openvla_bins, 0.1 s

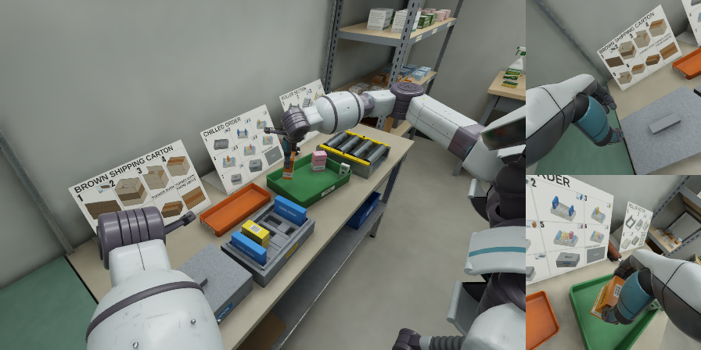R 109 -70 1185, -1 80 60, 18 -59 79, 67, tips 21 14 153, 30 101 154, 6 102 154. L -273 217 622, -1 81 59, 77 38 -52, 48, tips 21 -24 153, 30 -92 155, 6 -92 155. Base. Camera 1671, 1 -81 -59

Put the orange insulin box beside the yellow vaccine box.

128 123 124 128 128 128 111 128 128 128 128 128 128 128 128 128 128 128 128 128 128 128 103 128 128 128 128 128 128 128 128 128 128 128 128
